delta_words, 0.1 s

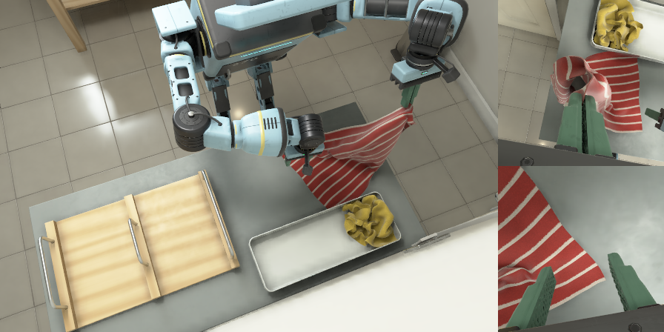R 198 1099 435, 0 100 -1, -97 0 -25, 56. L 446 841 502, 12 94 -32, -94 0 -35, 2. Base. Camera 1205, 4 94 35, 100 -4 0

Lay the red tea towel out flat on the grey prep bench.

R left 7 down 15 away 26 ccw 8 close 5 L right 0 close 2 B500500500
